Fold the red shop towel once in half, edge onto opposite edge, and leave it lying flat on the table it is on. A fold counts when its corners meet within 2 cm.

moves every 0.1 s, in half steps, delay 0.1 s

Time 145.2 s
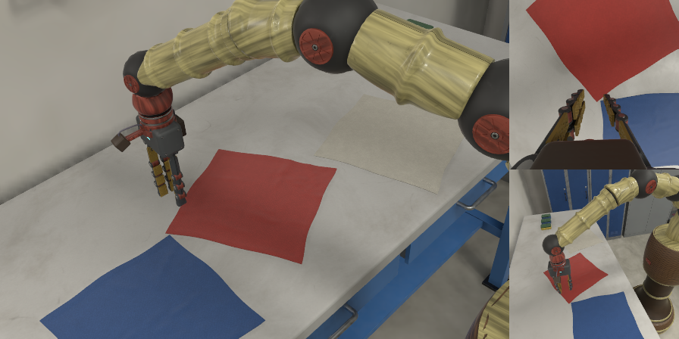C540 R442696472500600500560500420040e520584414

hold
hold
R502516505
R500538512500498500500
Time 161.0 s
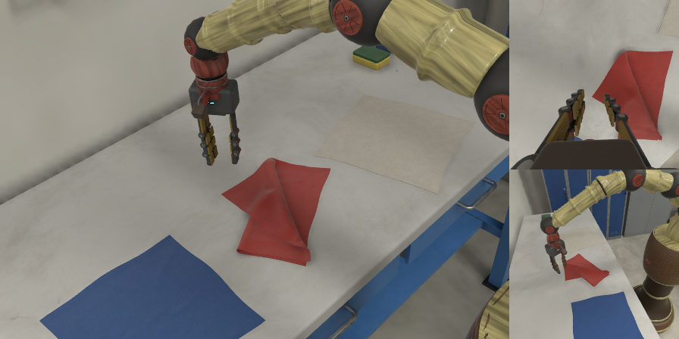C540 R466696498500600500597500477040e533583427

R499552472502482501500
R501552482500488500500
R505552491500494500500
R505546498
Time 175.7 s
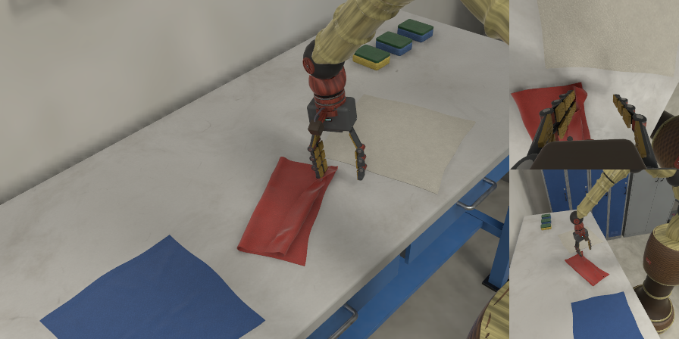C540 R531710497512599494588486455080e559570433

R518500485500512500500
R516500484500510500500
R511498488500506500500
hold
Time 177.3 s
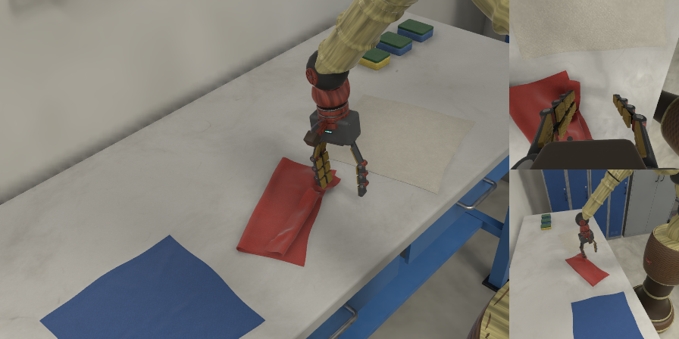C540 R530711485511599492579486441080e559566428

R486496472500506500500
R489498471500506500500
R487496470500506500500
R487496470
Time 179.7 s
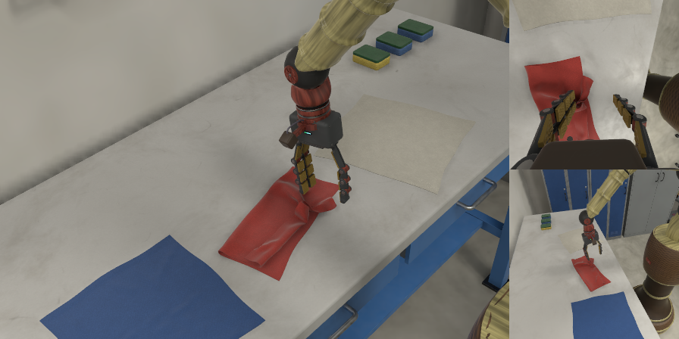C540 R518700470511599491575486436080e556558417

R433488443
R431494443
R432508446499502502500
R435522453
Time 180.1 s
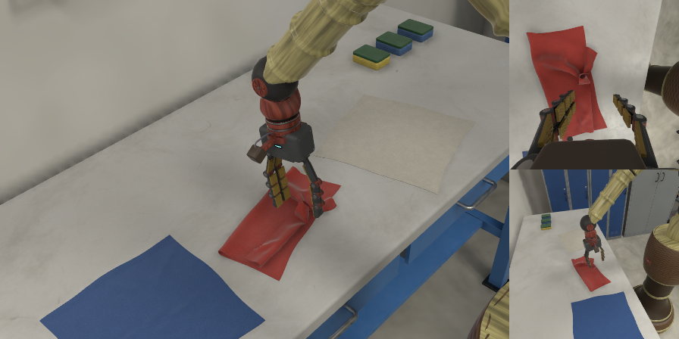C540 R504699459511599491575486435080e549557411

R441534458
R448536466
R470524479
hold
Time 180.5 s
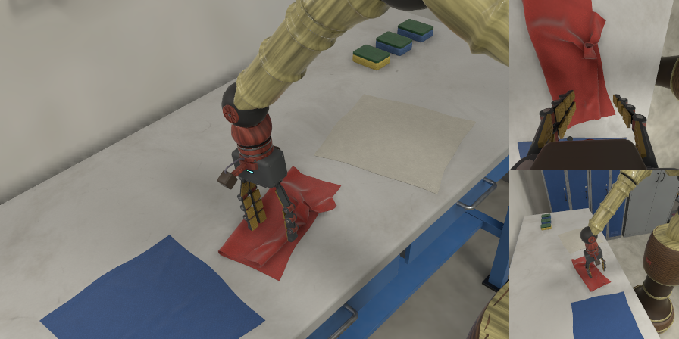C540 R491706451511599491574486435080e540562409

hold
hold
hold
hold
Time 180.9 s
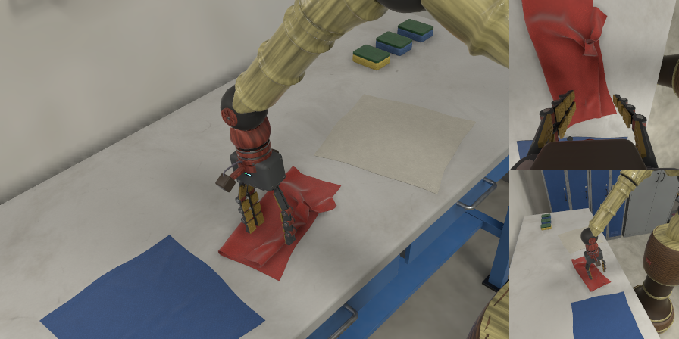C540 R491706451511599491574486435080e540563408

R497504489
R495512481
R495520479
R496522486
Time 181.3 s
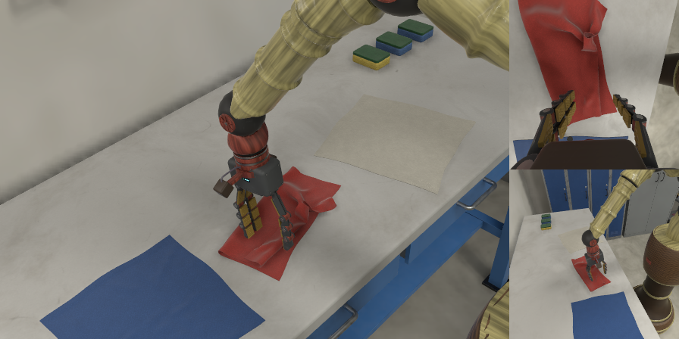C540 R490709448511599491574486435080e539563408

R502522492
R504518497
R505510498
hold
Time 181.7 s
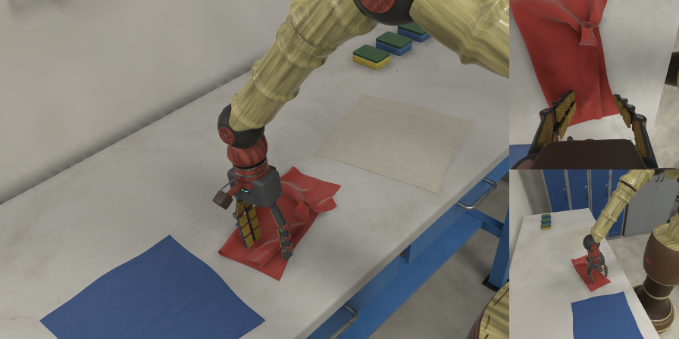C540 R489713447510599491574486435080e537566408

hold
hold
R505498498
R507494495
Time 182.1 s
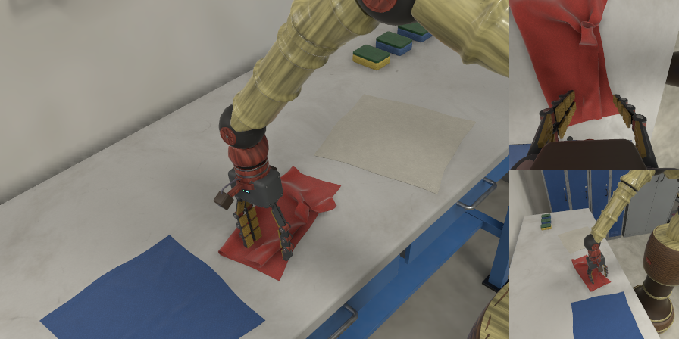C540 R489713447510599491574487435080e537566408

R511494492
R514496492
R515496490
R517496489
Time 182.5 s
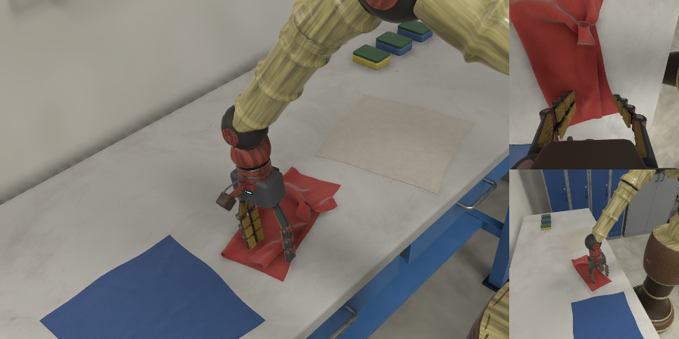C540 R491713445510599491574486435080e537565408

R518496487
R518496487
R518496485
R518498485
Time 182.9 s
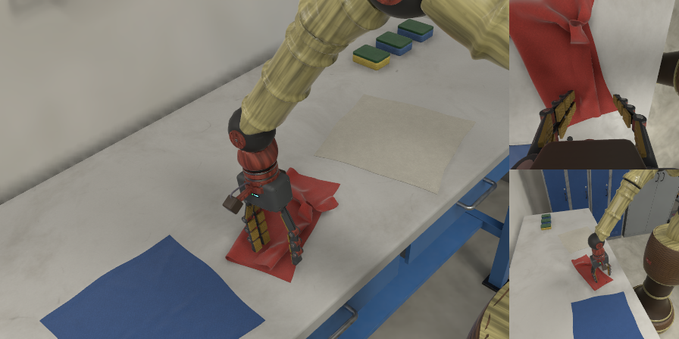C540 R494713443510599491574486435080e539563406

R512498491
hold
hold
R505494498
R510492494
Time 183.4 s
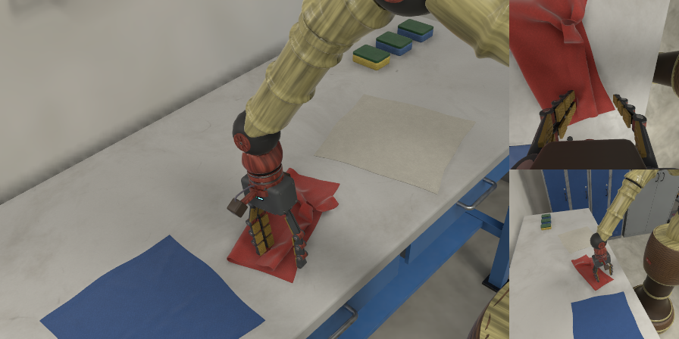C540 R496713441510599491574486435080e540562406

R513490493
R511488492
R510488494
R511488492
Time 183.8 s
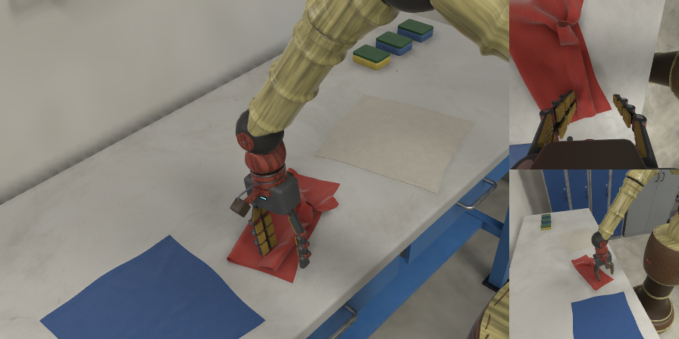C540 R497712440510599491574486435080e541561405

R511488492
R512488491
R515488490
R515490490
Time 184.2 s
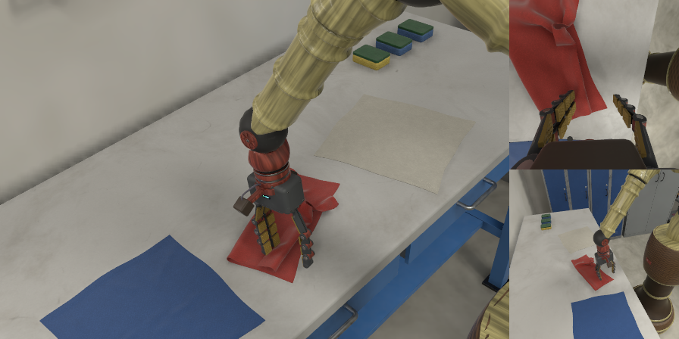C540 R499710438510599491574486435080e543558403

R510492494
R506496497
hold
hold
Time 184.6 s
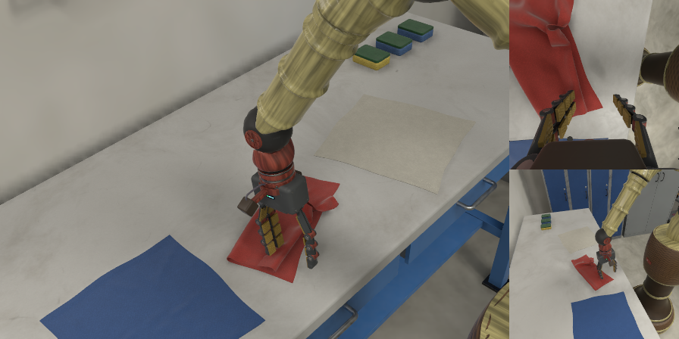C540 R501709437510599491574486435080e544557402

R493498501
R486500501
R483506502
R487510502
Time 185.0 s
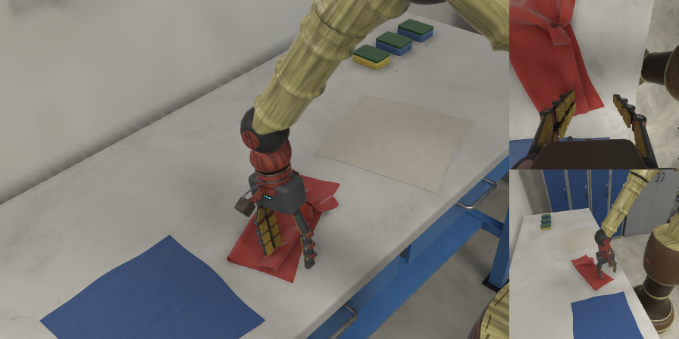C540 R499709437511599491574486435080e543558402

R495510502
R503508499
R510502494
R516498491
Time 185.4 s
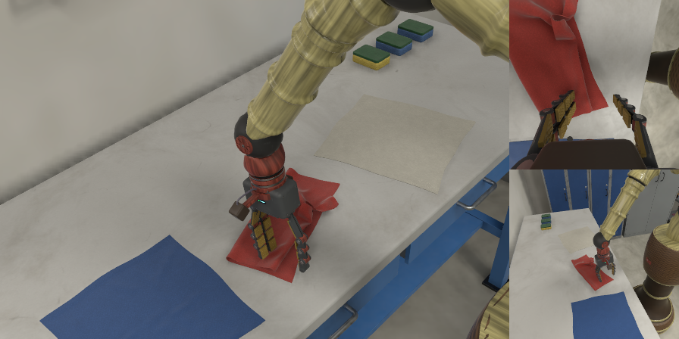C540 R497712437511599491574486435080e541560403

R518496487
R519498486
R519498486
R518496487
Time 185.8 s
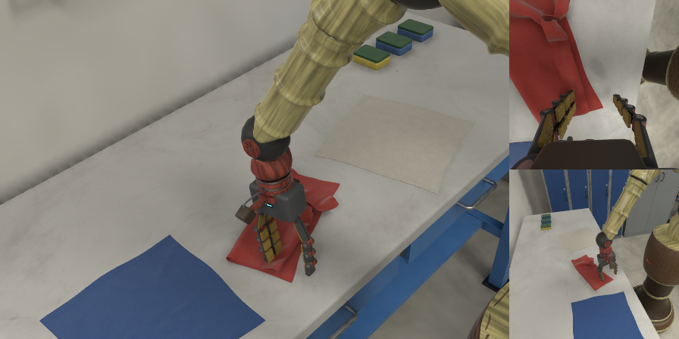C540 R500712435510599491574486435080e542559402

R518496487
R519498486
R512498491
hold
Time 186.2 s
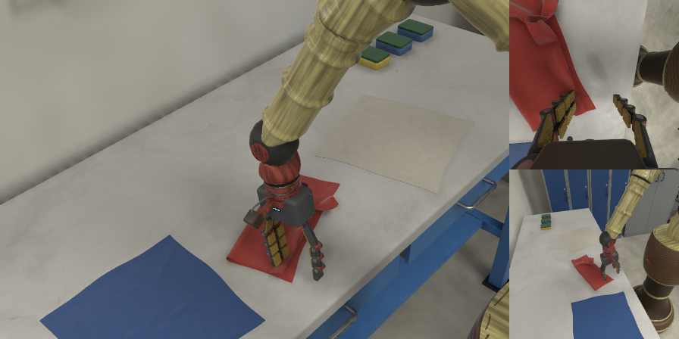C540 R503712432510599491574486435080e544558401

R503496499
hold
hold
hold
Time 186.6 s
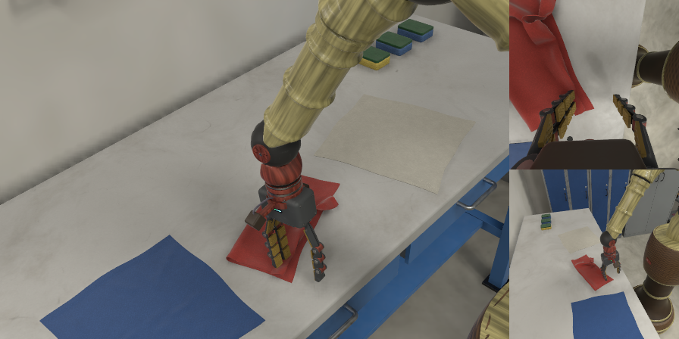C540 R504712432510599491574486435080e544557401

hold
R504496500
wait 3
R510498494
R516498488
R519498486
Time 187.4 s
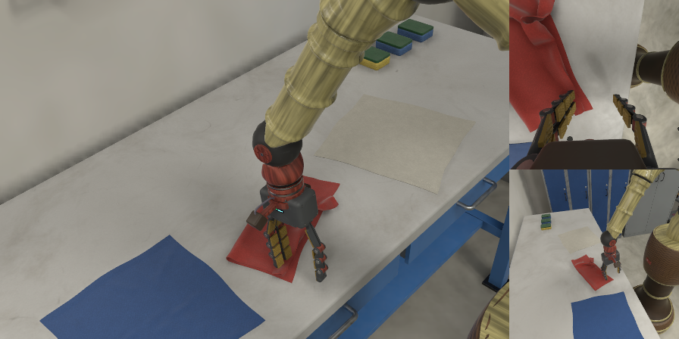C540 R505712431511599491574486435080e544557400

R518496487
R518496487
R517496486
R517498486
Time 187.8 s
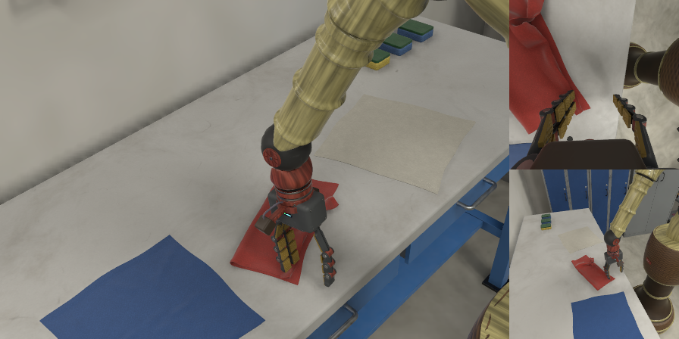C540 R508712428510599491574486435080e546555399

R518498487
R518498487
R516496488
R511496492
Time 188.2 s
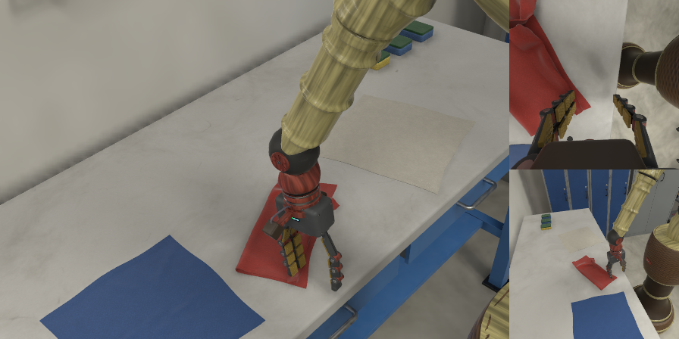C540 R511712425510599491574486435080e547554398

hold
hold
hold
hold
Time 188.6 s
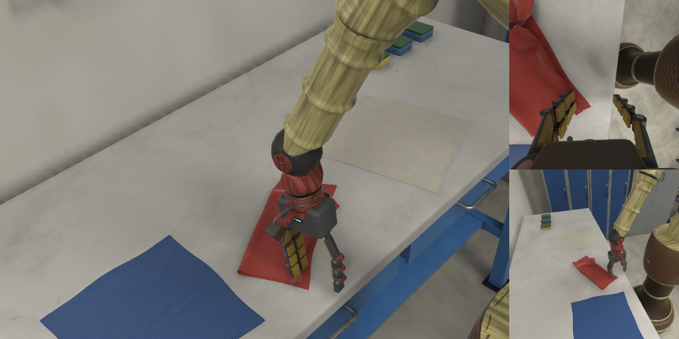C540 R512712425510599491574486435080e547554397

R505492498
R505486498
R503482499
R502482501
